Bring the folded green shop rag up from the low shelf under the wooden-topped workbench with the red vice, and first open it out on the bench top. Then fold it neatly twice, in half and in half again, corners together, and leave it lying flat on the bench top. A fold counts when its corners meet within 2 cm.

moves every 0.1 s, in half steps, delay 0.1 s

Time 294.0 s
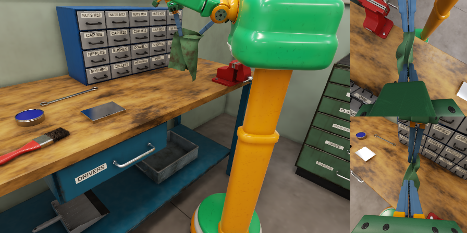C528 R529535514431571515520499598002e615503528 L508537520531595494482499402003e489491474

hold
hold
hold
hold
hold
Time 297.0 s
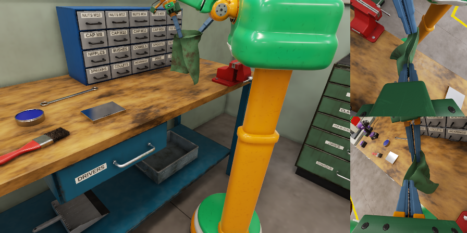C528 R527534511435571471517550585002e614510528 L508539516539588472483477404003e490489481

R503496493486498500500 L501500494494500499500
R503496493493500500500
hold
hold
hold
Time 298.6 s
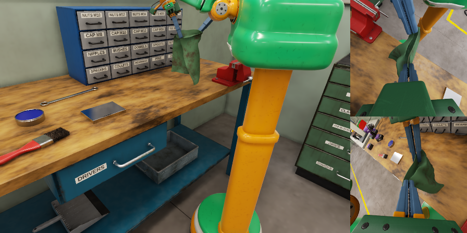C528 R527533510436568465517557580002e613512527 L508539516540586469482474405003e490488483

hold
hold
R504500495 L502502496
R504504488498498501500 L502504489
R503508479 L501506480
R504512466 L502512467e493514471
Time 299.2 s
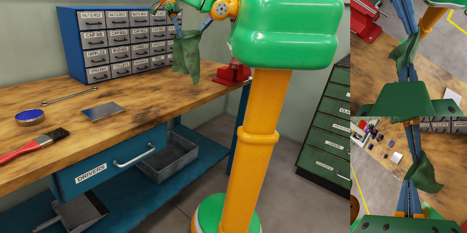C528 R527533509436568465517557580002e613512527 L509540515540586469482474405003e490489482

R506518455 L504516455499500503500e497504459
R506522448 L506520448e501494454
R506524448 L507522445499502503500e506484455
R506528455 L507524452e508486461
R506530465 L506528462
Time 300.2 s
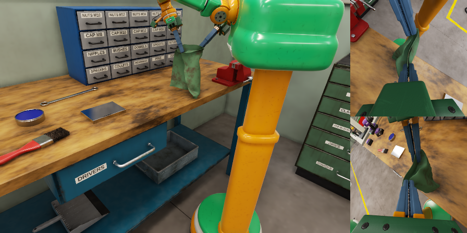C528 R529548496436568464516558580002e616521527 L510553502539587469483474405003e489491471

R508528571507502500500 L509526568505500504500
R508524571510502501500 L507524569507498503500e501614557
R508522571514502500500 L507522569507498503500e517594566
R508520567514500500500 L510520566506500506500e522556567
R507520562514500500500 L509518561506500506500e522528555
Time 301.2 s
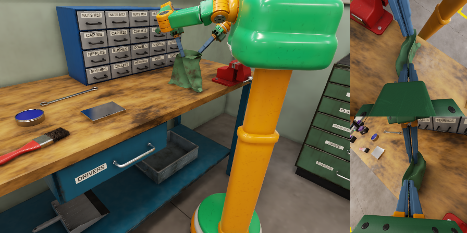C528 R531560527434571475516545588002e619523527 L512564531537589475484479403003e492521496

hold
hold
hold
R503498498
R502496496
hold
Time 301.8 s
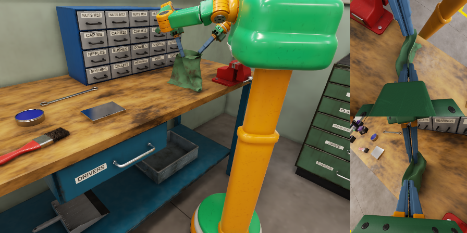C528 R531560527435572476516545588002e619523527 L512564531537590475484479403003e492521496

hold
hold
hold
hold
R504504507504500499500 L504502507501500502500
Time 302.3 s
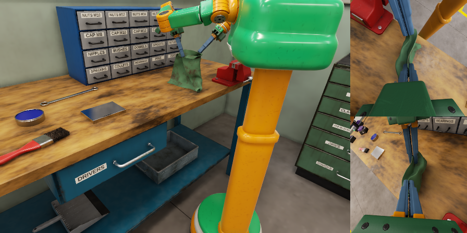C528 R531559527435572476516544588002e619523527 L512564531537590475484479403003e492521496

R506510520509500499500 L505508518504500502500e507498517
R505520537513502498500 L506516534507502503500e511496524
R507528551519504500500 L506522549509504503500e519500536
R509532557522504500500 L507528555512504504500e521500539
R510536556522504500500 L507532555515504505500e519498533
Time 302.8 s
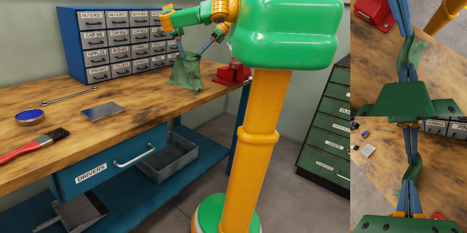C528 R532564536435574485517534592002e619523527 L513568540535591478483483403003e495521501

R509540549522504500500 L507534551515502505500
R511542546523504499500 L506536546513502506500
R510542541522504497500 L505538540513502506500
R510542537521504498500 L507538536515502505500
R508542531519504500500 L505536530515502505500
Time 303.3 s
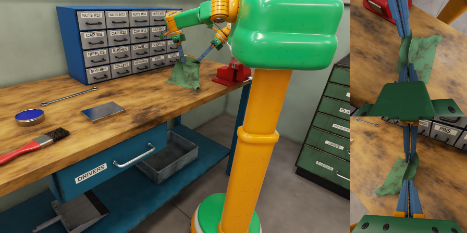C528 R534576550435576501520516597002e619526526 L514578553532594487481493402003e500522509

R509540528516504499500 L505536526513502506500
R508536523516504499500 L505534523514502503500
R508534519515502497500 L506530520514502503500
R506524513511502498500 L504522514
R505514508507502500500 L503514508507500503500
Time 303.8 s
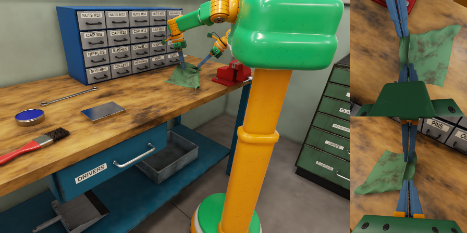C528 R535586557436576513522502598002e618531524 L515587560529596497479503402003e503526511

R505508504
hold
R502498496
hold
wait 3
R504498495
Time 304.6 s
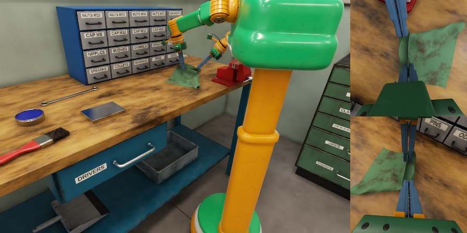C528 R535588558436576515523500597002e617531524 L515588561528596499479505402003e504527511

hold
L502498496
R502498496
hold
R503500498502500499500 L503502501
R505504504505502497500 L504506507504502502500
R505506508506504494512 L507510510507502503511
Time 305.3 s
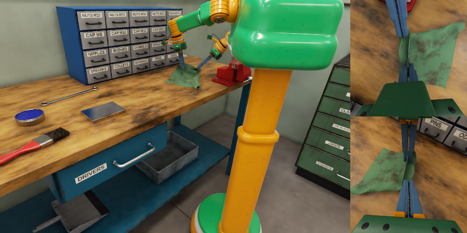C528 R535588558436576515523500597002e617531524 L515588562528596499479505402003e504527511

R505506508506504494500 L506510513509500506500
R504502507504502495518 L504504514506500506516
R504496507 L505496511502500503500
R507486507502500499504 L507486510501500502506
R506476506 L504474509
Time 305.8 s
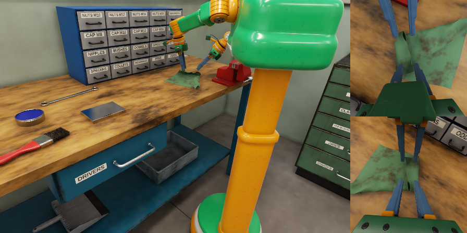C528 R536589561440578519525495597026e615530523 L516590566525597503478508403028e506527513

R507464500499500503500 L503460505
R511452491500500507500 L502446496
R515448476498500511500 L501440480499500498500
R520452454497502514500 L496444462494500494500
R519466452496504512500 L495458460492500496500
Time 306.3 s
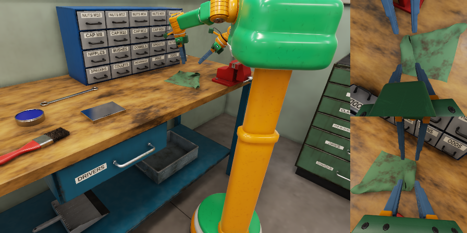C528 R538579560437575519525497597030e622527527 L516579566524597503478509403034e504523513

R510484472497502507500 L501480476
hold
L502502499497500499500
hold
hold
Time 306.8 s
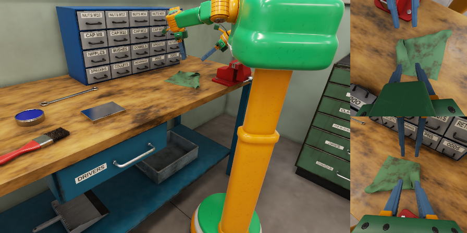C528 R540574554433572519527500596030e629528527 L515574561526596499478505403034e501522511

hold
hold
R498504487500500500470 L494504487502502503508
R492512477 L484512479504504509500
R484522461 L469522468505508516500
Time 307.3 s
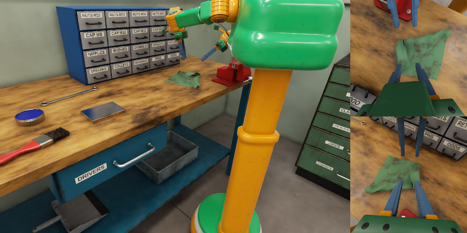C528 R540575554433572519527500596029e629528527 L515574561525597500477505403042e501522510

R476530446 L459532455507512522500
R473534437 L453536450508514526500
R472536435 L450538446509516528500
R472540439 L452540448511516528500
R472546447 L458542451511514528500
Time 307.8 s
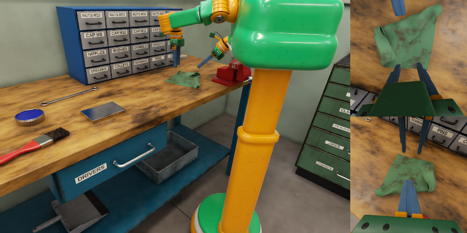C528 R533583540433572519527500596000e624535523 L503583550505600505466506406042e492522496

R473548455 L466542455511512524500
R479546464 L473542463508512519500
R489540476 L484540475505508511500
R497534488 L494534487502504506500
R501526494 L498524494
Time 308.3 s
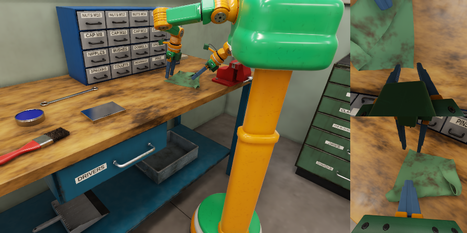C528 R526595529433572519526500596000e616543516 L494594540486598515455507411042e488518486

R501516497 L501514497
L502506496
R503500498
hold
hold
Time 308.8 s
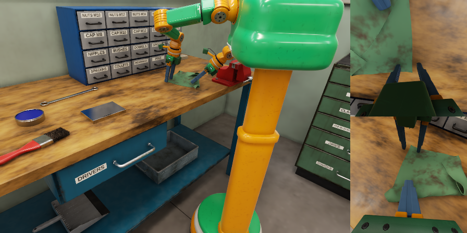C528 R526599529433572518526500596000e615544514 L493598539485598515454506411042e489520486

hold
hold
R502500499 L503500501
hold
hold
L502498499
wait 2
R502502499 L502502499
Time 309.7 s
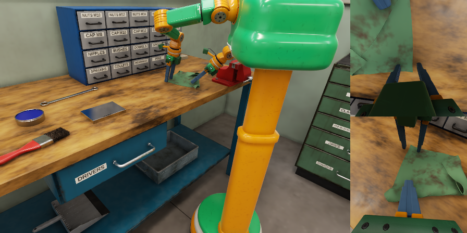C528 R526599529433572518526500596000e615544514 L493598540485598515454506411042e489520486

R502508499 L504508502
R502512496 L506510501
R503512498 L504510499
R503510498 L502508499
L502508499
